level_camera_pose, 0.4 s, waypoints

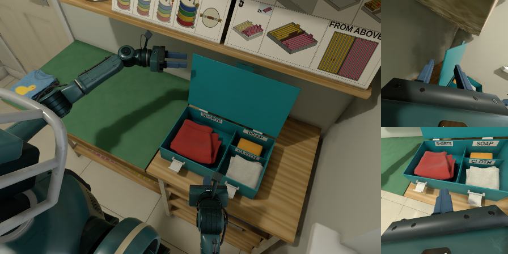R 59 779 337, 2 62 79, 100 0 -3, 0. L -21 622 744, 100 8 -1, 0 -15 -99, 49. Base. Camera 1679, 1 82 58, 100 -1 0
R515695334502562579600500497000 L495655436600508499500485401049 B500500500

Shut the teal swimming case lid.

L501655436599510501503482402049
